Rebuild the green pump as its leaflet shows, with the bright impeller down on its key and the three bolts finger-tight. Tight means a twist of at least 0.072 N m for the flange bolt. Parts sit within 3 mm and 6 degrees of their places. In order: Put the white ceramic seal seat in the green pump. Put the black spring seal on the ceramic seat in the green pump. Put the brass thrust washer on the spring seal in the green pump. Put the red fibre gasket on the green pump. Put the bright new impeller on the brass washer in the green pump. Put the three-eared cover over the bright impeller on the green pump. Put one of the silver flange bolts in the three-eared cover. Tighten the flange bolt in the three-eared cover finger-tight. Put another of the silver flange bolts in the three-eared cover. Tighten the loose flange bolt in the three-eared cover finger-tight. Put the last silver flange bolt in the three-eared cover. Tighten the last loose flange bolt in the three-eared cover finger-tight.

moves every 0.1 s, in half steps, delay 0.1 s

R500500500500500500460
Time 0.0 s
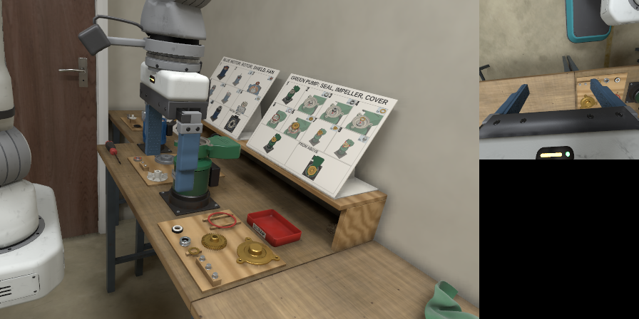C521 R483546351501600500449500586110e400468388

R499502508500500500460
R498506522500500500460
R498516546500500500460
R497528571500500500460
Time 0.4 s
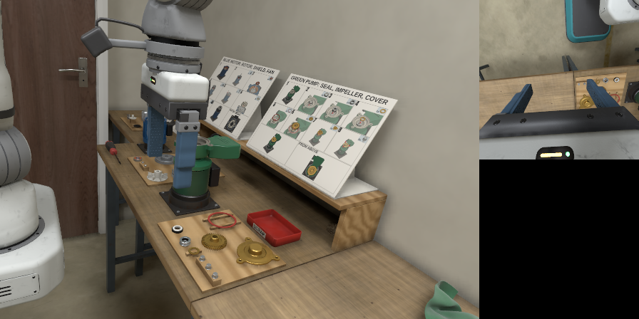C521 R483548355501600500449500586088e399468389

R496542589500500500460
R494554601500498500465
R494562607
R494568607
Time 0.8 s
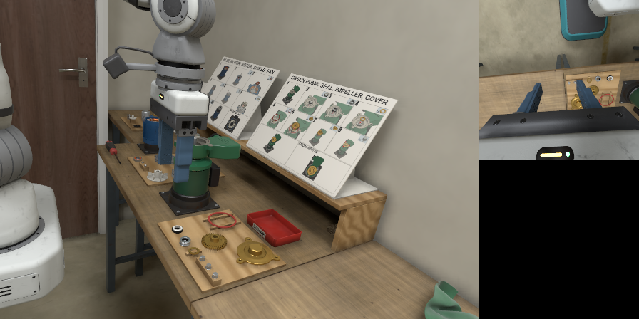C521 R482558375501600500448501585052e396468391

R494574603
R494578601
R496578601
R495580599
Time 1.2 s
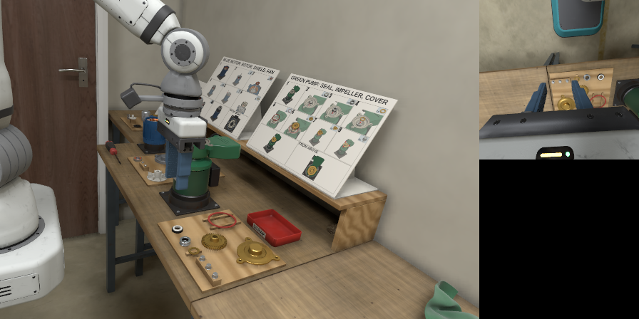C521 R480573395500600500448501585044e400468391

R495584597502498500500
R495586595
R495588593
R497590591
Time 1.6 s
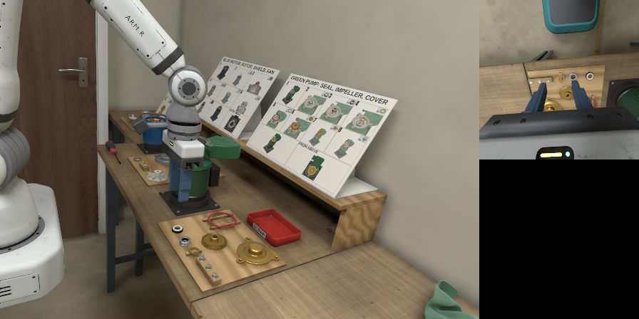C521 R479588412500600500447500585044e408469394

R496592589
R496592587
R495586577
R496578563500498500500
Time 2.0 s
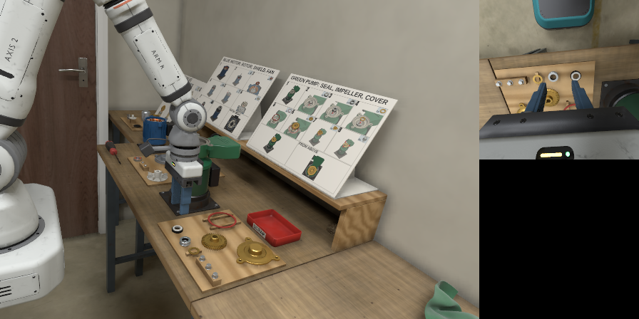C521 R478608431500600500448500585044e427475407

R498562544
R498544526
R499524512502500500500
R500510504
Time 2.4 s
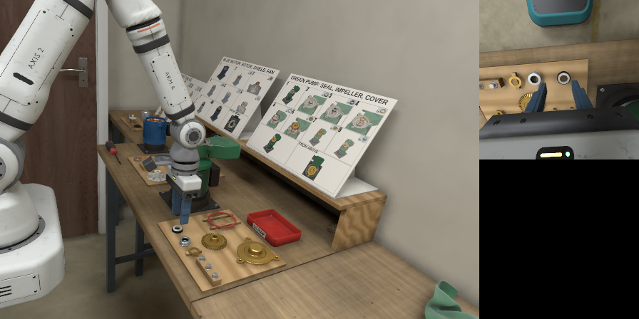C521 R478618437500600499447500585044e435480414

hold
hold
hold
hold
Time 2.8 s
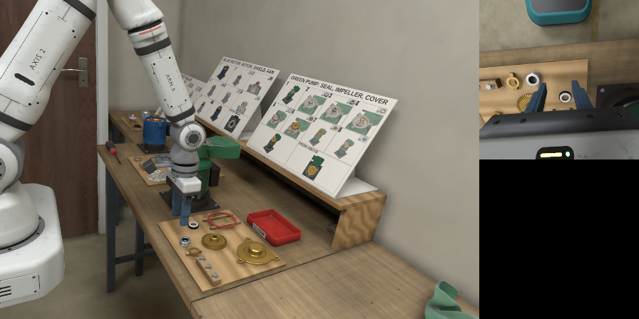C521 R478618438500600500447500585044e436480414

hold
R518504516
R535510535
R547514546
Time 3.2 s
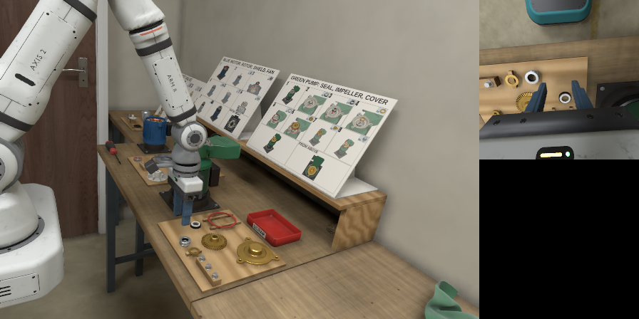C521 R481619441500600500447500585044e438482416

R544514542
R529508525
hold
hold
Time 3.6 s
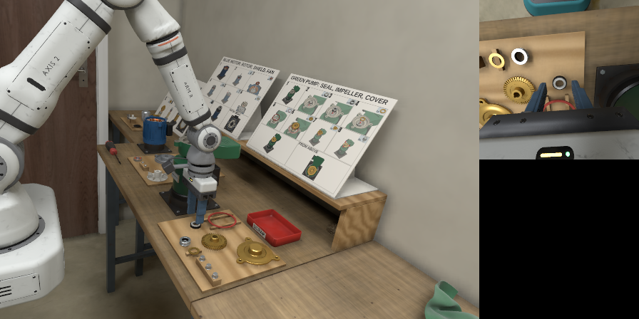C521 R487621446500600500447500585044e442485419

hold
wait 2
R500500500
R502502502
R504504504
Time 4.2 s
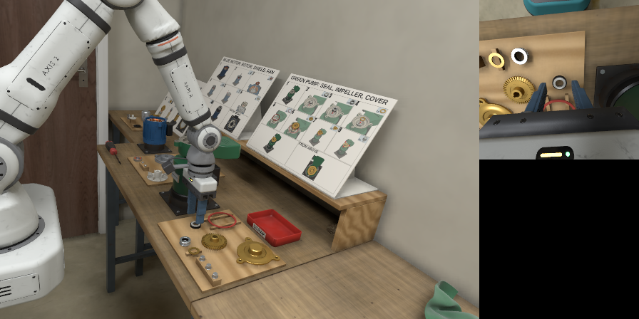C521 R487621446500600500447500585044e442486419

R504506504
R502510502
R502512500
R500512500
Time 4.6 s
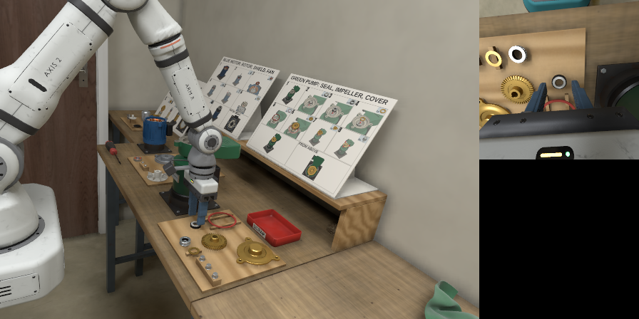C521 R488622447500600500447500585044e443486420

R500510500
R500510500
R500512500
R500512500
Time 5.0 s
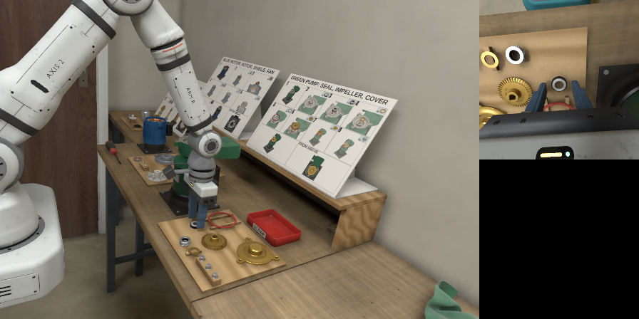C521 R488625447500600500447500585044e445488421

R500512500500500500479
hold
hold
R500500500
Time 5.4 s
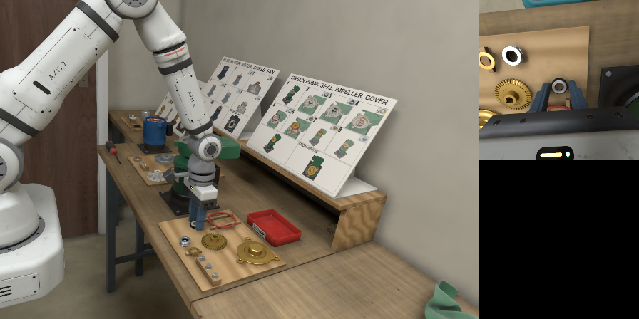C521 R488627447500600500447500585030e446489422

hold
hold
R500500500500502500493
R500500500500502500504
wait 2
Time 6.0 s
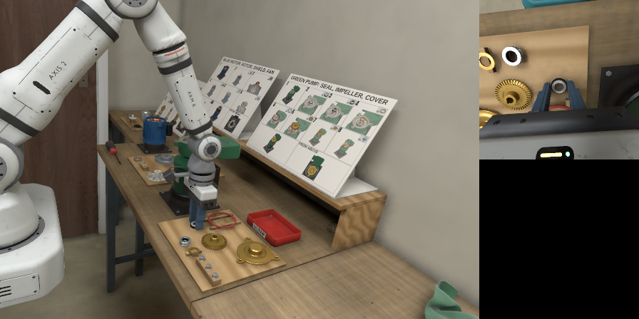C521 R488627447500600500448500585029e446489422

R500482500
R500462500
R498430500
R498406502
R499382506
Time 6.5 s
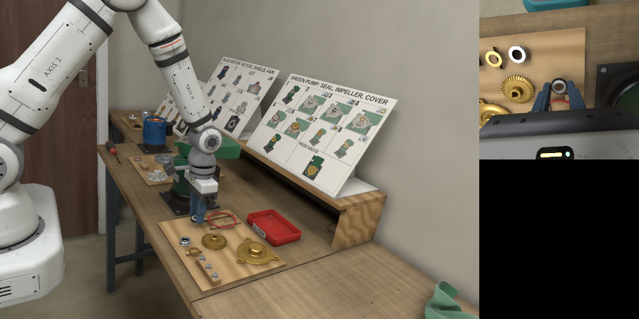C521 R488620447500600500448500585029e442485419

R499370510
R498366516
R494366523
R491368531
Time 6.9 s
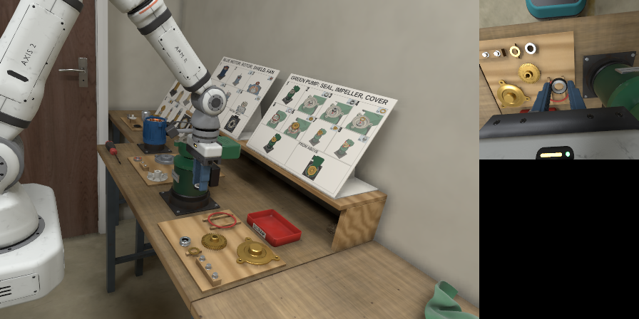C521 R487591450500600500447500585029e424475410

R490372541
R486384562
R482402580500500500500
R476438603
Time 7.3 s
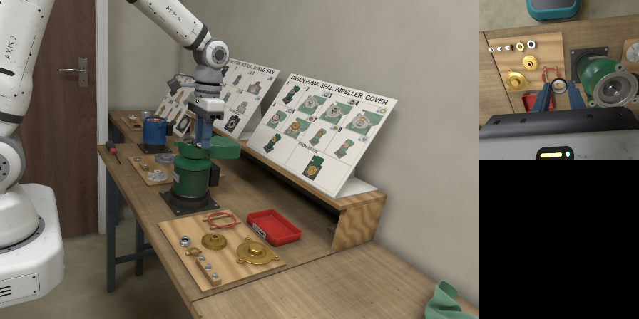C521 R485567459500600500447500585029e416472408

R471476615
R474518609
R478542586
R487548553
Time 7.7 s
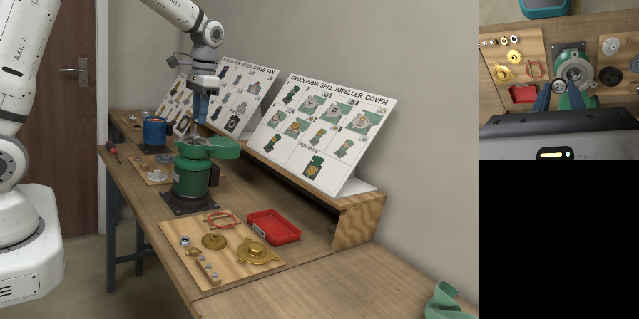C521 R480562478500600500447500585029e418474415

R493538529
R497522510
hold
hold
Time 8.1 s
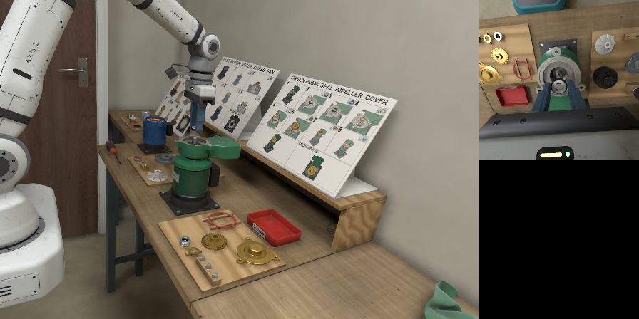C521 R478570486500600500447500585029e421477421

hold
R500508500
R500518498
R500528498
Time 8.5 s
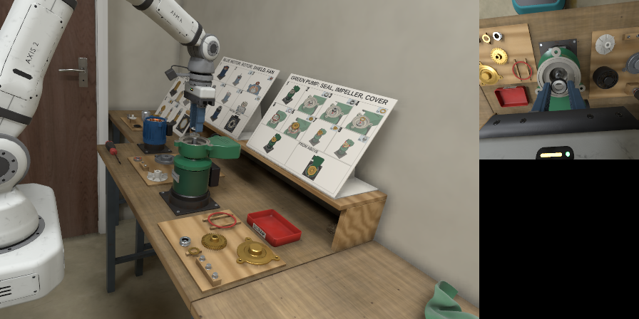C521 R478571486500600500447500585029e421477421

R500532500
R500532500
R500530500
R500524498
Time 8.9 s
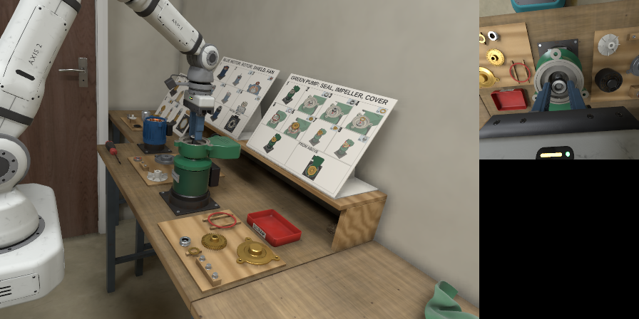C521 R478577486500600500447500585029e422478423

R500518500
R500512500
R500506500500500500514
R500502500500500500508
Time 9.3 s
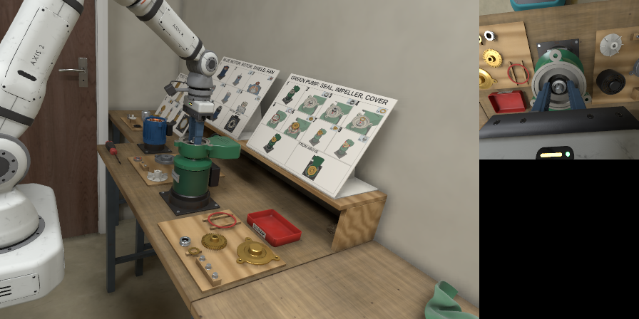C521 R478581486500600500447500585029e423479424

hold
hold
R500500500
hold
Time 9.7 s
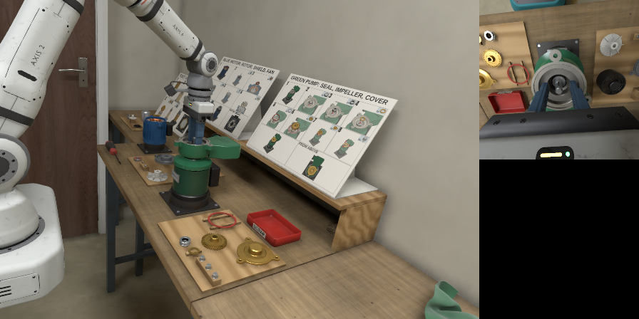C521 R478581486500600500447500585037e424479424

hold
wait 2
R500484500
R500468498500502500500
R501448486500504500500
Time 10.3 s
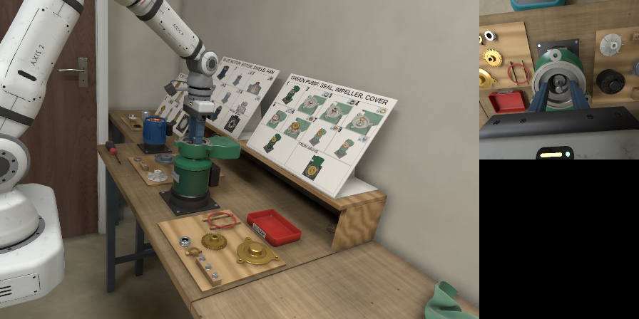C521 R478578486500600500448500585037e423478423

R503442468500508500500
R508450433500514500500
R509470401500518500505
R511496380500520500500
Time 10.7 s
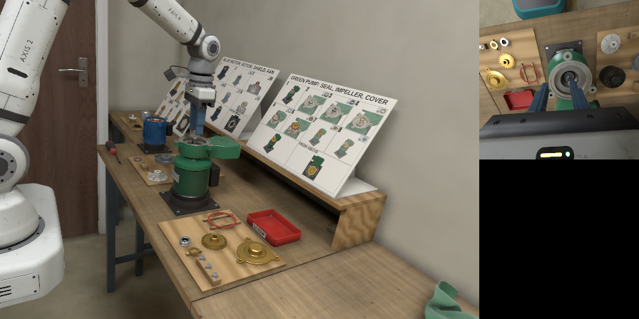C521 R479569477500600500454500589037e419475417

R510518374498522500500
R510540378498526500500
R511554384498528500500
R510568393500528500500
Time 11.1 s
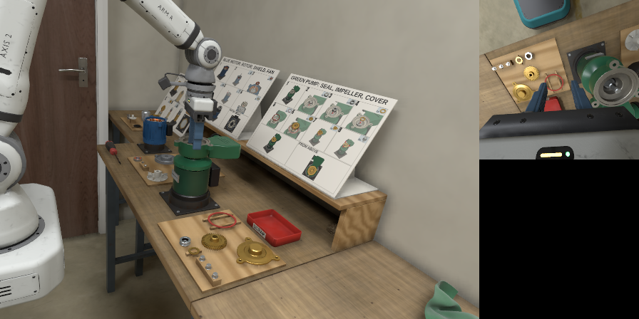C521 R481574452500600501469499595042e414471406

R509580403498528500500
R506596417498528500500
R505606429498528498500
R505614443500528498500
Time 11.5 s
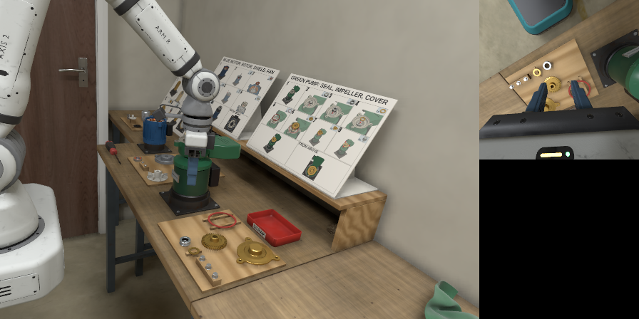C521 R483594432500600500491500600042e421473403

R504614457500526498500
R502606474500522500500
R501590486500520500500
R499566494500518500500
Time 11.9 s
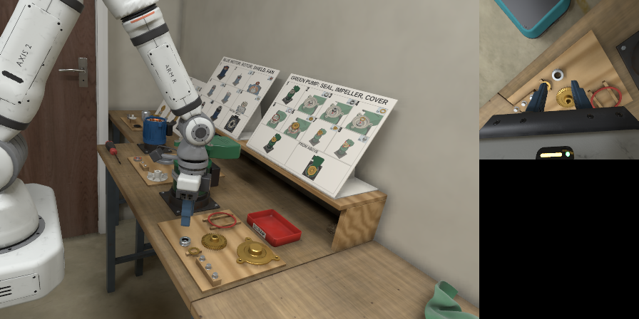C521 R484615426500600500507500600042e436479407

R500542498500514498500
R500520500498508498500
hold
R500500500500500500500
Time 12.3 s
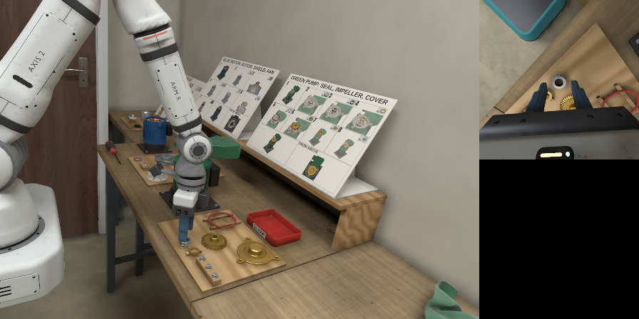C521 R484621425500600499514501599042e440482409

hold
hold
hold
R500502500
R502506498
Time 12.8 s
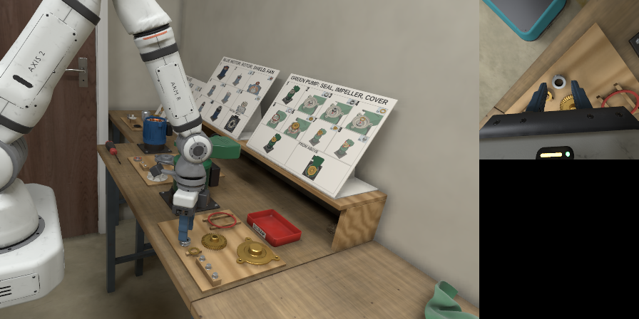C521 R484621425500600500514500599042e440482409

R502510498
R502510500
R500510500
R500510500
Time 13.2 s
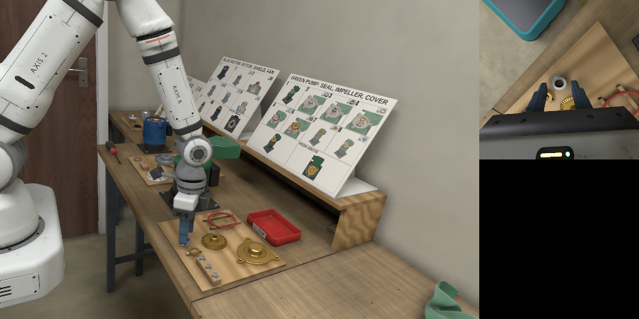C521 R484622425500600500514500599042e442482409

R500510500
R500510500
R500508500
R500508500
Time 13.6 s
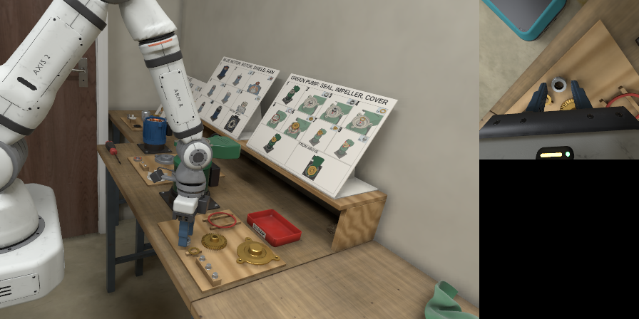C521 R484625425500600500514500599042e444484410

R500508500500500500479
R498504500500502500500
hold
hold
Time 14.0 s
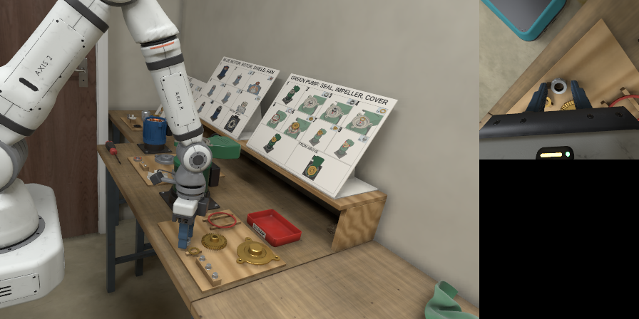C521 R484626425500600500514500599037e445484410

R500500500
hold
hold
R500500500500500500493
R500500500500500500504
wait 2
R500484500
R500462500
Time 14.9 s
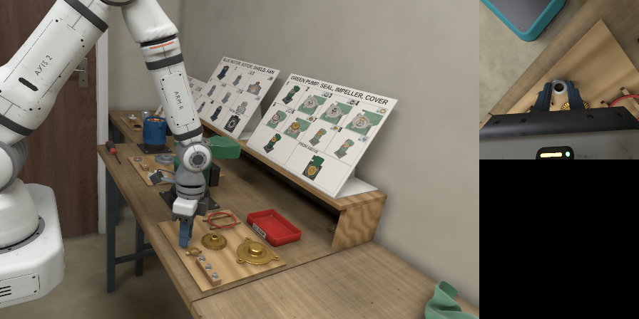C521 R484626425500600500515500599027e445484410

R500428504
R499404510
R498382524
R497374536
